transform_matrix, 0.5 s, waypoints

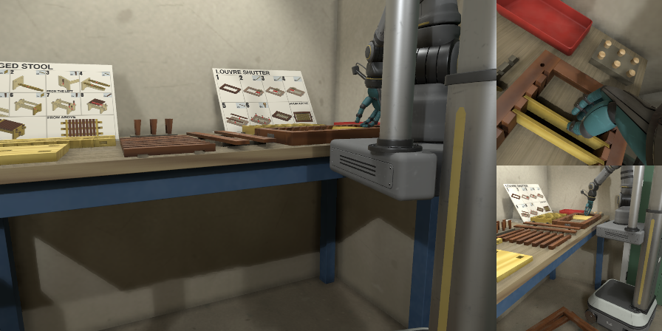R 396 -7 848, 15 57 -81, 14 -82 -55, 13, tips 12 27 105, 18 52 105, 3 53 106. Base. Camera -605 500 893, 98 -13 -17, -14 -99 -2
matrix: 0.979 0.140 0.150 0.396 0.030 -0.822 0.568 -0.007 0.203 -0.552 -0.809 0.848; gripper: 0.013; thumb: 0.012 0.027 0.105; index: 0.018 0.052 0.105; middle: 0.003 0.053 0.106
base: 0.000 0.000 0.000

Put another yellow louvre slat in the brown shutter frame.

matrix: 0.971 0.169 0.169 0.473 0.079 -0.894 0.441 0.013 0.226 -0.415 -0.881 0.878; gripper: 0.014; middle: 0.003 0.052 0.105
